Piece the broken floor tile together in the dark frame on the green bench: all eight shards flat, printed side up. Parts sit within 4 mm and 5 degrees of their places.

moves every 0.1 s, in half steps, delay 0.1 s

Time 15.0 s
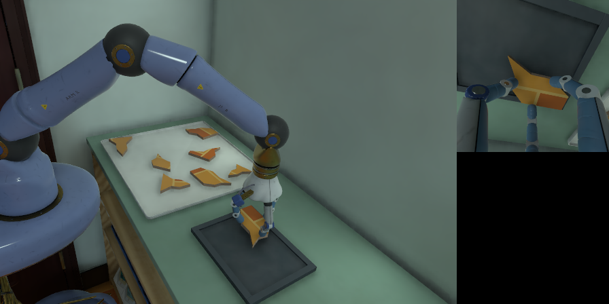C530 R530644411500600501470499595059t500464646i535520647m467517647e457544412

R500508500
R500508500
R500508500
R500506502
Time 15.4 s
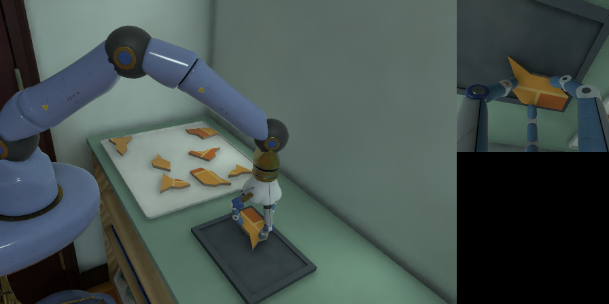C530 R530646411500600501470500595059t500464646i535520647m467517647e458545412

R500504504
R500502504
R500500504
hold
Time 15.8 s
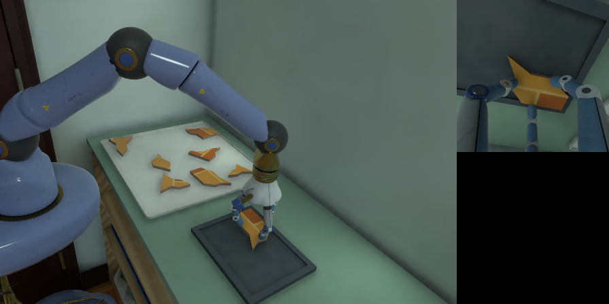C530 R530647411500600501470500595059t500464646i535520647m467517647e458546412

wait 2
Rt500491500i508504500m493504500
Rt500489500i508505500m492504500
Rt500488500i509506500m492505500
R500500500t500495500i505504500m493505500
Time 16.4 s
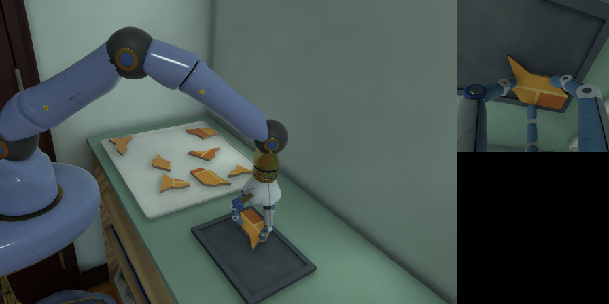C530 R530647412500600501470500595067t500459646i538521647m464518647e458546412

Rt500502501i501500500m499502500
Ri498499500m501501500
hold
hold
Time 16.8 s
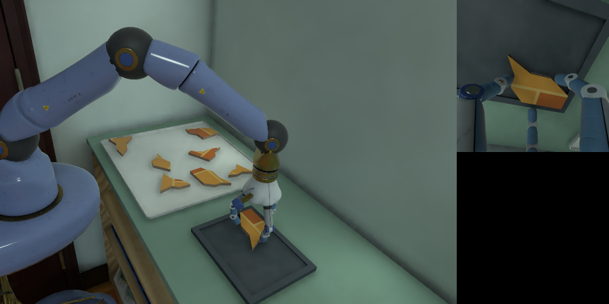C530 R530647412500600501470499595077t500456647i542524647m460522647e458546412

hold
R500496500
R498490502
R488484510500502500500
R474480522500506502500
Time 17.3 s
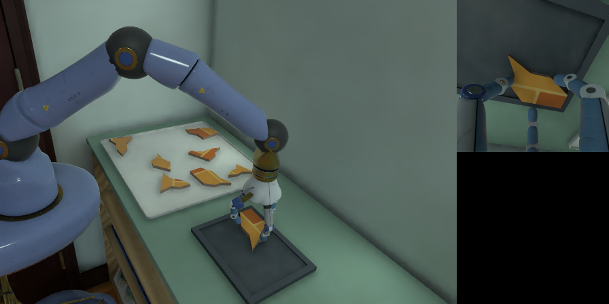C530 R530646412500600501470499595075t500456647i541524647m460522647e458545412

R459474537500510502500
R445472549500514500500
R433476561500516500500
R423482569500520502500
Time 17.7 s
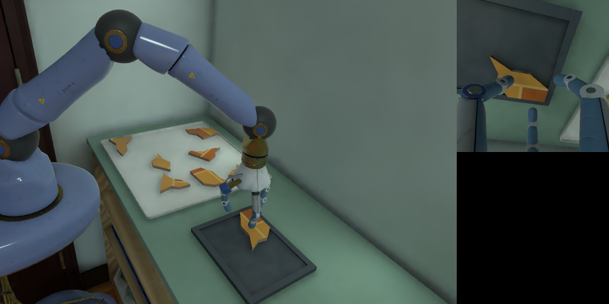C530 R522641419501600501477500597075t500456647i541524647m460522647e451537416

R421490573500520502500
R419496572500520502500
R419498572500520502500
R421498573502520502500
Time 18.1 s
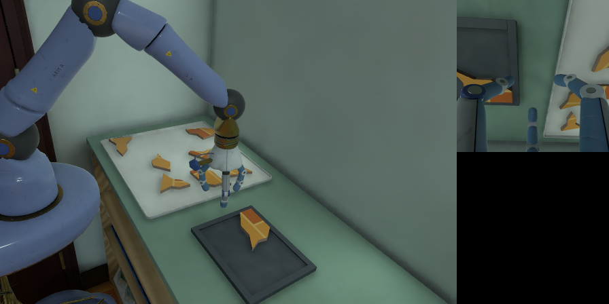C530 R505639434501600500491500600075t500456647i541524647m460523647e440528423

R421500573502520502500e453478533
R419500572500520504500
R419500574500520502500
R421500573500520502500
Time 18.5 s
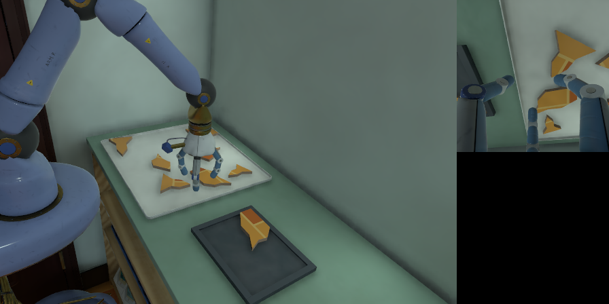C530 R488639450500600501506499600075t500456647i541524647m460523647e429523430

R421500573500520502500
R421498575502520502500
R421498575502520502500
R419500572500522502500
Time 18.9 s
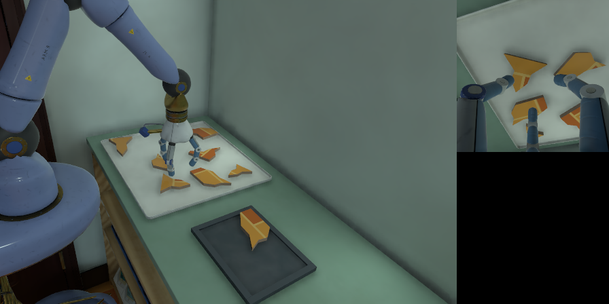C530 R470639466500600501522499598075t500456647i541524647m460523647e420520435

R419500572500522502500
R421498575502520502500
R423498573502520502500
R423498573502520502500
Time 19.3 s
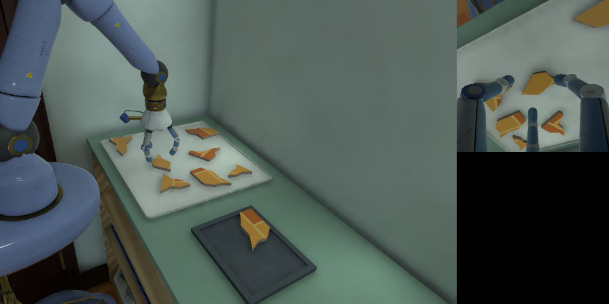C530 R453639481500600501537499593075t500456647i541524647m460523647e412519439

R421500573500520502500
R421500573500520502500
R421500573502520502500
R421500571502520502500
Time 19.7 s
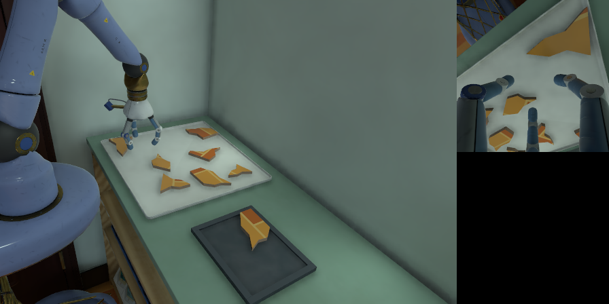C530 R436639497499600501550500586075t500456647i541524647m460523647e406520446

R429500565502518500500
R439502555502514500500
R455508541502510502500
R467516529500508502500
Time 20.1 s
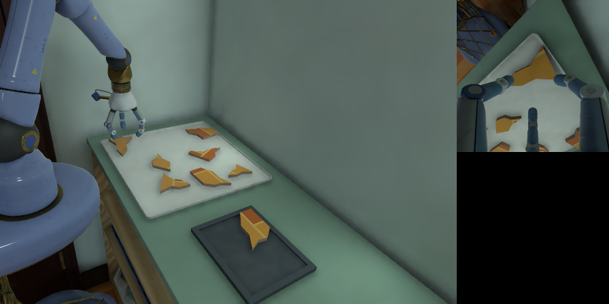C530 R421639511499600501561499579075t500456647i541524647m460523647e401522452

R482518516
R492516506502502500500
R498512502
R500510500
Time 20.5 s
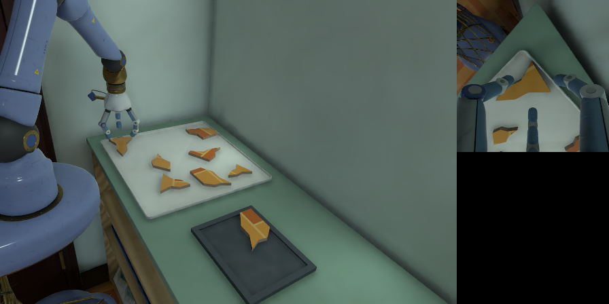C530 R416642515499600502565500576075t500456647i541524647m460523647e399525457

R500506500
hold
hold
R502502498t500503500i498498500m503499500
R502506498t500509500i493495500m507496500
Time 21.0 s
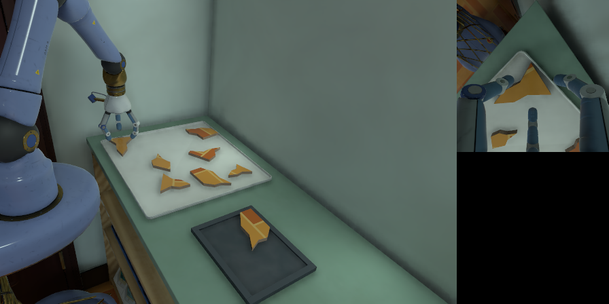C530 R416644515499600502565499576075t500456647i541524647m460523647e399525457

R502512498t500511500i490494500m511494500
R504514498t500506500i490494500
R502516498t500504500i495498500m505497500
R500514498i496498500m503498500
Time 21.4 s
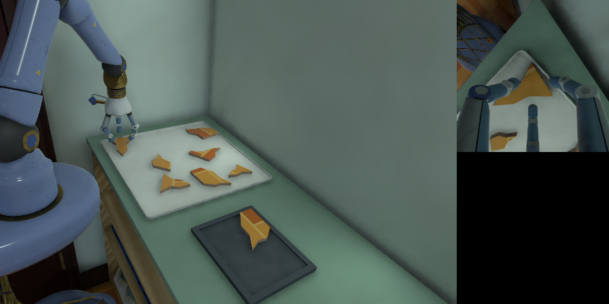C530 R417646515499600502565499576055t500466647i532518647m469518647e400526458

R500510500t500505499i496498499m505497499
R500508500t500501500i498499500m501500500
Rt500499500i499499500
Rt500498500
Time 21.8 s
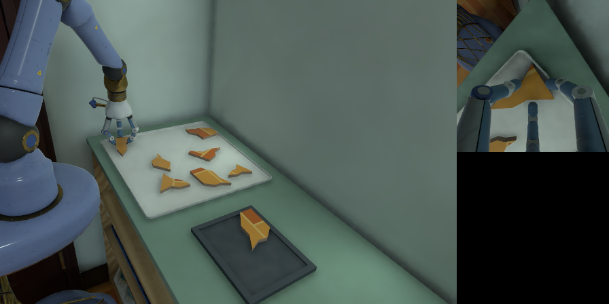C530 R417649515499600502565499576046t500470646i528516646m474515646e401527460

Rm499500500
hold
Rt500503500i498499500m502498500
Rt500508500i493496500m507496500
R502502500t500512500i490494500m510494500
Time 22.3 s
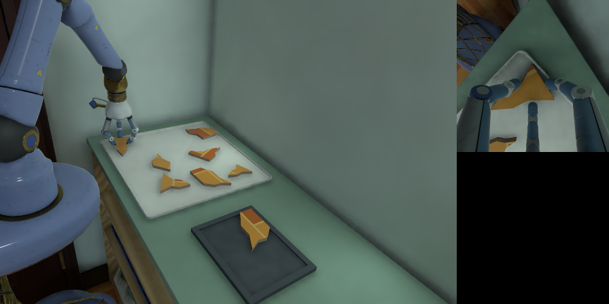C530 R416649515499600502565499576046t500469646i527516646m473515647e400527460

Rt500512500i490494500m511494500
Rt500498500i489494500m500500499
R500504500m499501499
Rt500506497i491496495m509495496
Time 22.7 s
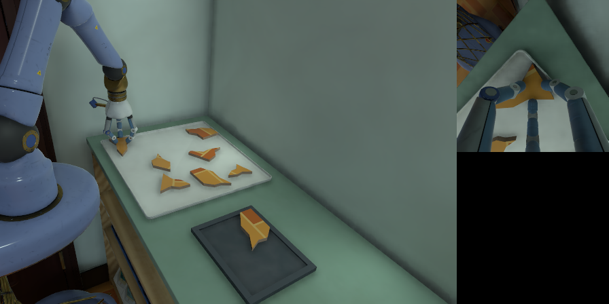C530 R417648515499600503565499576032t500476647i521511648m479512647e401527460

Rt500515495i486493491m517491493
Rt500519493i482490488m523487489
hold
hold
hold
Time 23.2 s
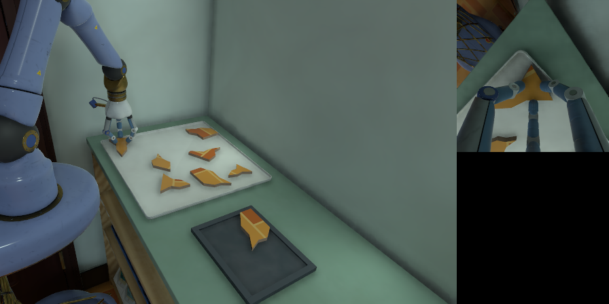C530 R417648515499600502565499576031t500476647i519511647m479514647e400527460

hold
R500502500
hold
R500500500
R500498500
R500496500
R500490500t500513495i486493493m516489493
R502484498
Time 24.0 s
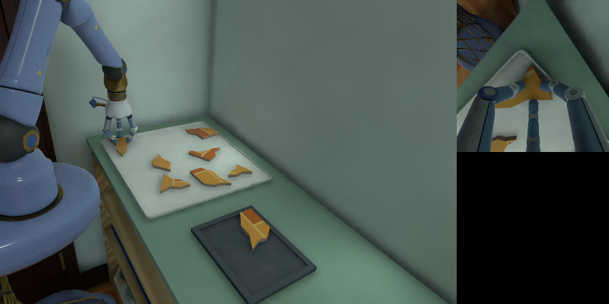C530 R416648515499600502565499576031t500476647i520511647m479513647e400527460

R512480488
R524476476
R537476461498498500500t500514494i485492492m517489491
R547478449498496500500t500516494i483491491m519488490
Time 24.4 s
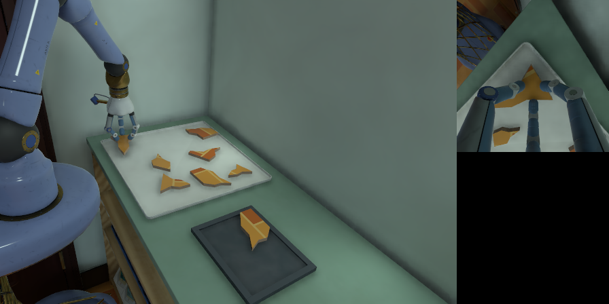C530 R420644512499600502564499576031t500476647i519511647m479513648e401524456

R561482437498494500500t500517493i482490490m521487489
R571486427t500518493i481489489m522486488
R573492423498496500500t500518492e517486464
R573498421498494500500e517490470
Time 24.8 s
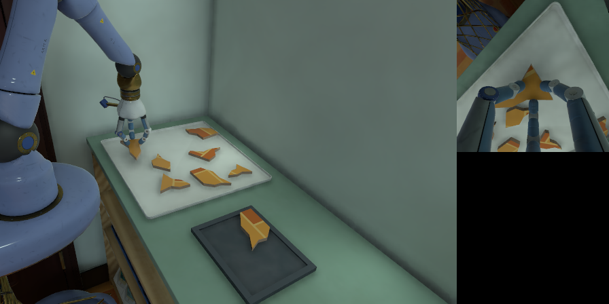C530 R434640497498600502562500578031t500477647i520511647m479514648e405520447

R573500423498494498500e523492472
R573498423498496498500e525494472
R573498423498496500500
R573500423498494500500
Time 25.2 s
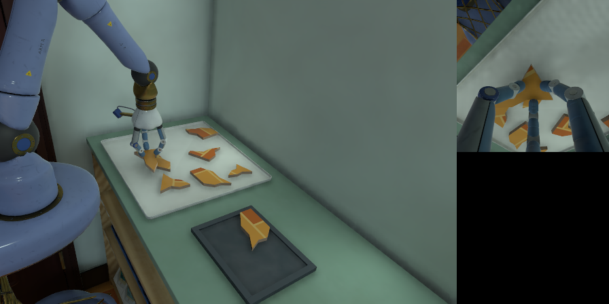C530 R449640481499600501559500581031t500477647i520511647m479514648e410518441

R573500423498494498500
R573498423498496498500
R573498423498496498500
R573500423498494500500
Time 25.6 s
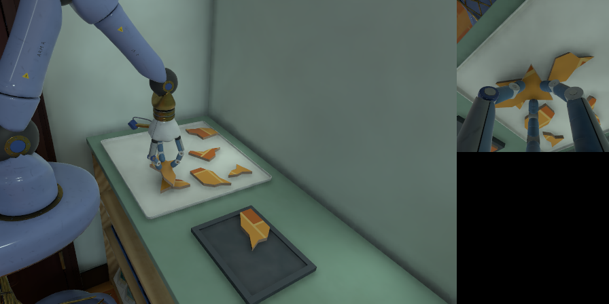C530 R465640464499600501555500583031t500477647i520511647m479514648e416518435

R575498425
R575498425500496498500
R573500423498494498500
R573502423498494498500
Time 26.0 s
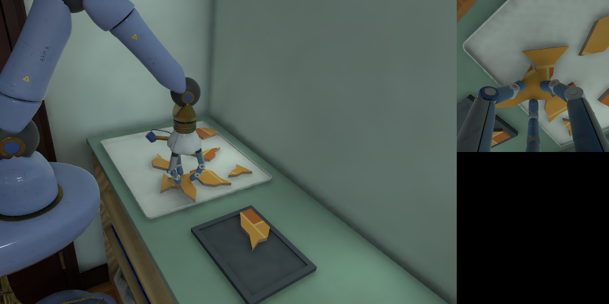C530 R481640448499600501552500585031t500477647i520511647m479513648e424520431

R573502423498496498500
R573500423498496498500
R573498423498494498500
R571498425
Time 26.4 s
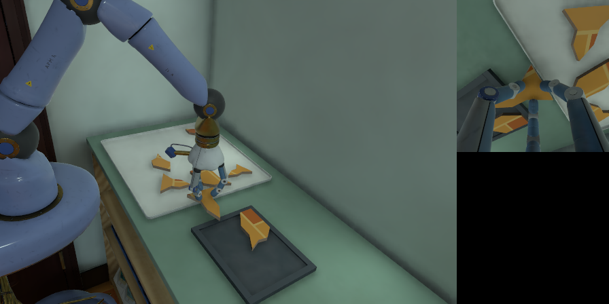C530 R497640432499600500549501587031t500477647i520511647m479513648e434525427

R563498433500496500500
R555500443500496498500
R543504457
R529508471498498498500e522518496
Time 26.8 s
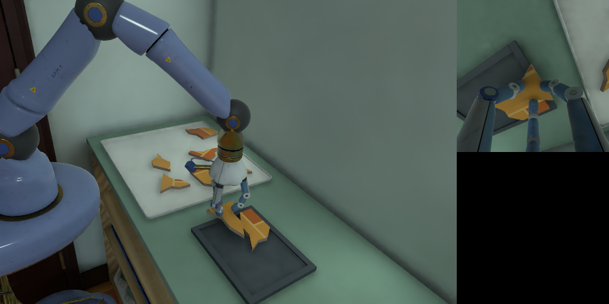C530 R510640418499600500546501589031t500477647i520511647m479513648e443530421

R518512482e516514502
R508514492
R502512496
R500508498
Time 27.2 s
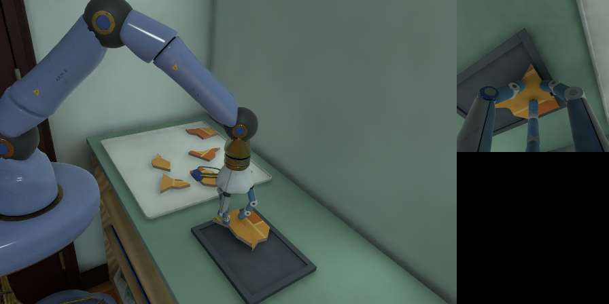C530 R513643414500600499545501589031t500477647i520511647m479513648e447533420

hold
hold
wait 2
R498502502502500498500
R498504502502502496500
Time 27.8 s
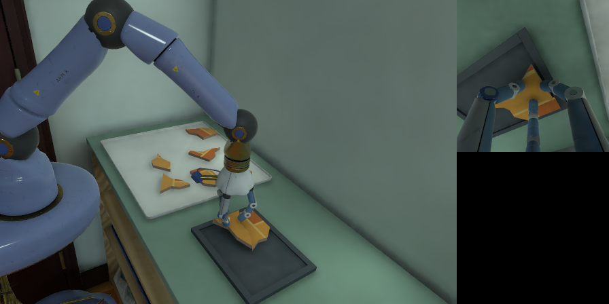C530 R513644414500600499545501589031t500477647i520511647m479513648e447534420

R500506500
R500508500
R500510500
R500508502
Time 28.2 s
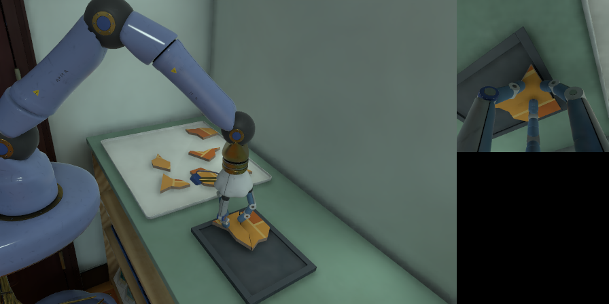C530 R513645414502600500546500589031t500477647i520511647m479513648e447534420

R502506504
R502504504
R502500504
R502498504
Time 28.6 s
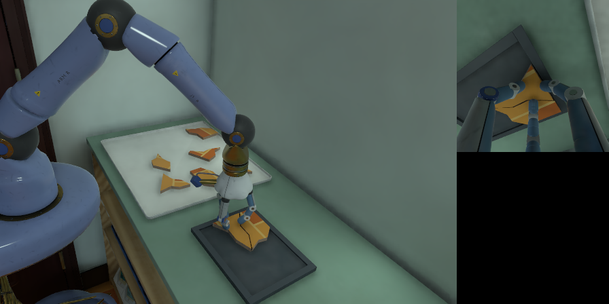C530 R513647415502600500546500589031t500477647i520511647m479513648e448534420

hold
hold
hold
Rt500493499i504503499m495503500
Rt500495498i504502499m495503499
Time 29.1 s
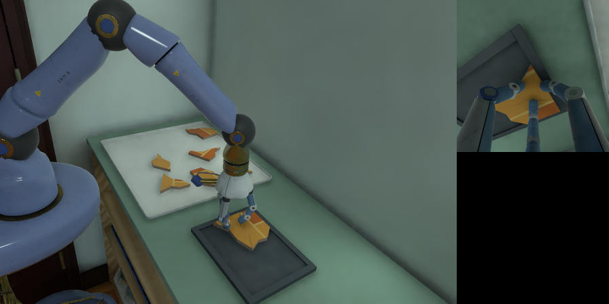C530 R514647416502600500546500589031t500477647i520511647m479513648e448535420

Rt500495498m496502499
R500500500t500492500i506504501m494503500
R500500500502500500500t500495501m497501500
hold
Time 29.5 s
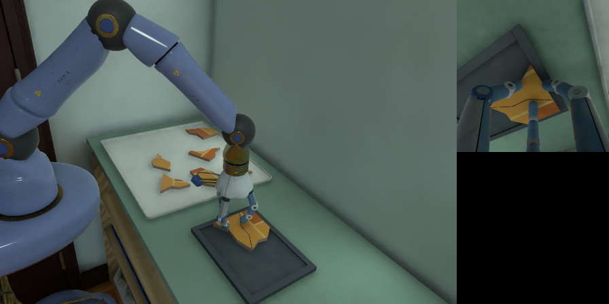C530 R514647416502600500546500589041t500471645i524513646m475516647e448535420

R500500500t500500501i501501500
hold
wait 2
R500496500t500498500i504502500m497501500
R498490502t500492500i508505500m492504500
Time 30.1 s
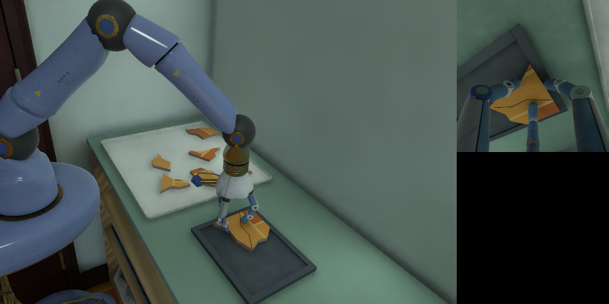C530 R514647416502600501546499589047t500468647i526515647m473516647e448535420

R494484512500506500500t500487500i513507500m488507500
R489478528500512500500t500484500i515509500m485508500
R485474546500520502500t500484500i515509500m485508500
R479474560500526502500
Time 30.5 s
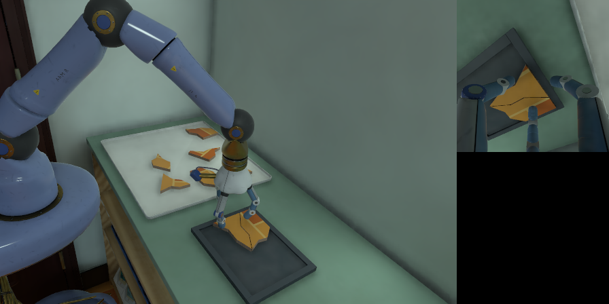C530 R513644419502600501550499587072t500455647i538522647m462522647e446533421

R473478576500532502500
R468484587500536502500
R468492589500538502500
R470498589500538502500
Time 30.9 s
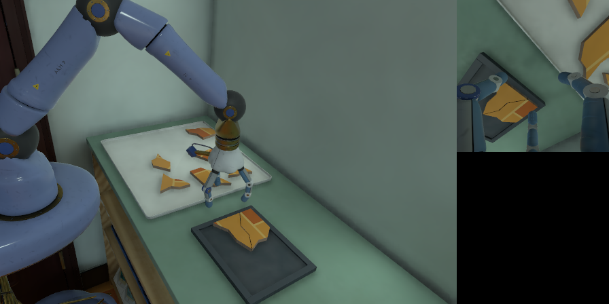C530 R507639434501600500568499573094t500445647i548528647m452527647e440530429

R472498589500538502500
R472500589500538502500
R473502580500534502500
R477502568500528500500
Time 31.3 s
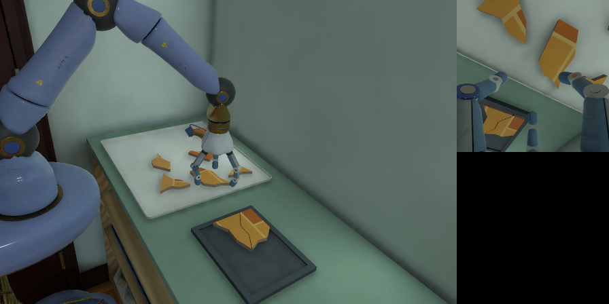C530 R501639453500600500586501551095t500445647i548528647m452527647e435530439

R481508552500522500500
R487516538500516500500
R494518520500510500500
R496516510
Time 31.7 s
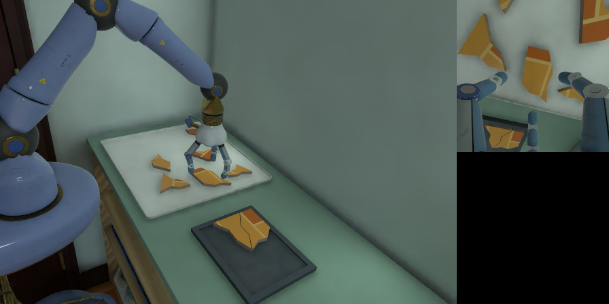C530 R497641465499600499594501535095t500445647i548528647m452527647e433531446

R498512502
R500510500
R500506500
hold
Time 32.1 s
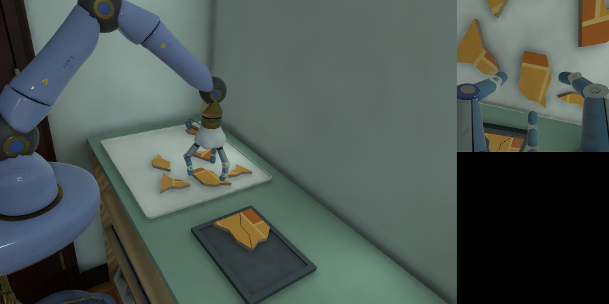C530 R496644466499600499594501533095t500445647i548528647m452527647e434533447

hold
hold
Rt500514500i498498500m500501500
hold
Rt500513500
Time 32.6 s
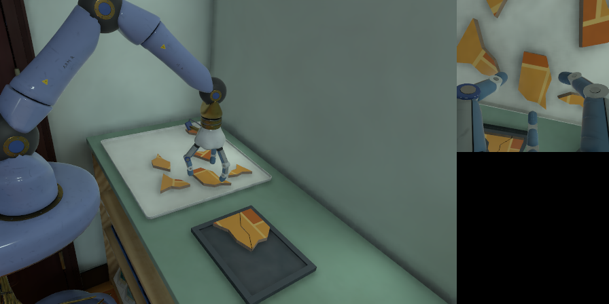C530 R496644466499600499594501533093t500447647i548528647m452527647e434533447

hold
Ri499500500
hold
hold
hold
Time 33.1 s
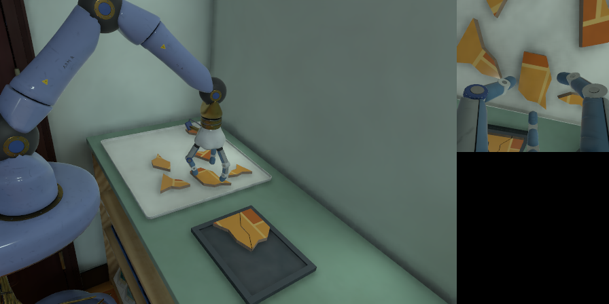C530 R496644466499600499594501533083t500460647i546526647m452528647e434533447

hold
R500508498
R500516498e504508508
R498520500500498500500e504510510
R498518500
R500512500
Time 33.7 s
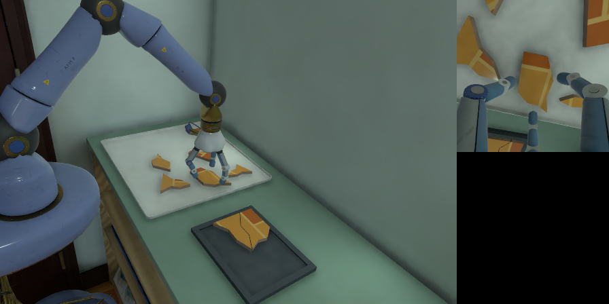C530 R496647466499600499594501534083t500460647i546526647m452528647e435534449

R500508500
hold
hold
hold
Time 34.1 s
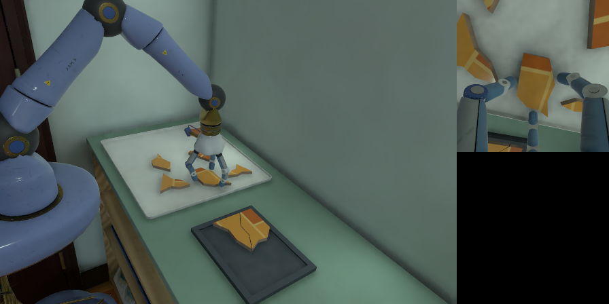C530 R496649466499600499594501534083t500460647i546526647m452528647e435535449

Rt500506500i495497500m504497500
Rt500512500i490495500m509495500
Rt500512500i490494500m510494500
Rt500513500i490494500m510494500
Rt500502499i499499500m501499500
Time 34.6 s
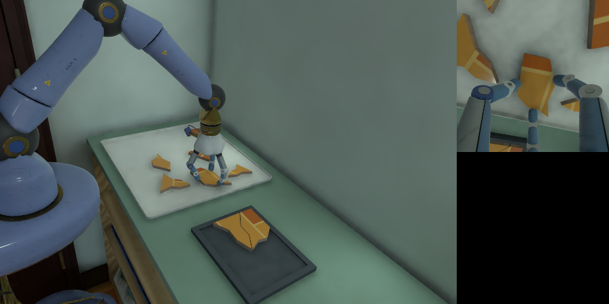C530 R496649466499600499594501534066t500469647i539523647m459524647e435535449

Rt500509497i490494498m509495498
Rt500508497i489493498m510494498
Rt500510497i488493497m512494497
Rt500511497i487492497m513493498
Rt500511496i485491496m514492497
Rt500512496i484491496m515491497
Rt500513495i483490495m516491496
R502502500t500514495i482489495m518490496
Rt500515494i481489494m519489495
R500500498t500516494i479488494m520489495
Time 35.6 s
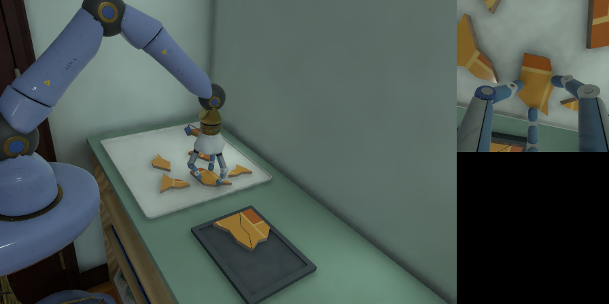C530 R496649466499600499594501534060t500473647i537521647m461522647e435535449

R500498498t500517493m521488494
R500496500i477487493m522487494
R500490500
R500486500
R500482492
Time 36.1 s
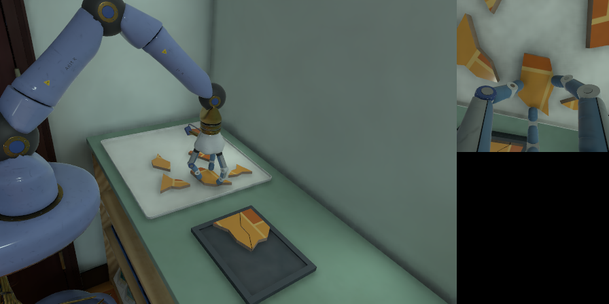C530 R496648466499600499594501534059t500474647i537521647m462522647e435534449

R502478480
R507476460500502500500
R509476442
R511480426500502502500
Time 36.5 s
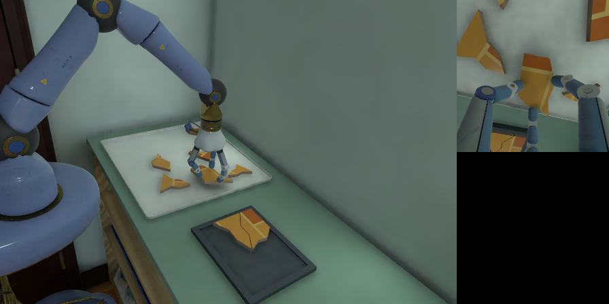C530 R497644462500600499594501534059t500474647i537521647m462522647e434532446

R514484410500504502500
R518488400500504500500
R518494398500504500500
R518498400
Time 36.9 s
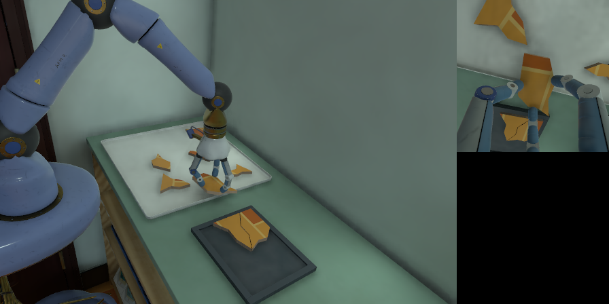C530 R499640443499600499595501532059t500474647i537521647m462522647e435529437

R516498402500504500500
R516498400
R514500400500504500500
R514500406
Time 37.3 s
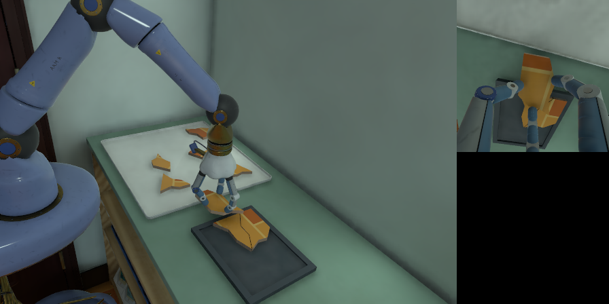C530 R503640422499600500596501529059t500474646i537521647m462521647e438528428

R514498418498502500500
R511498432498502500500
R507504450
R505508468500502500500
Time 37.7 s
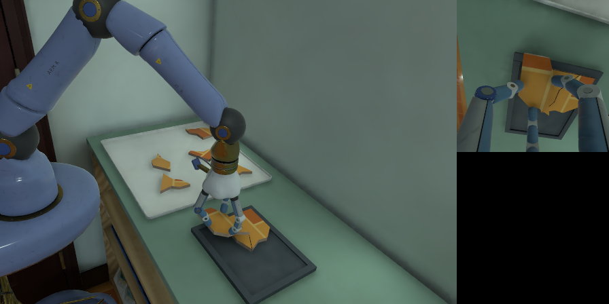C530 R506640404499600500596501528059t500474646i537521647m462521647e442530421

R502512484
R500514494
R500512498498500498500
R500506500
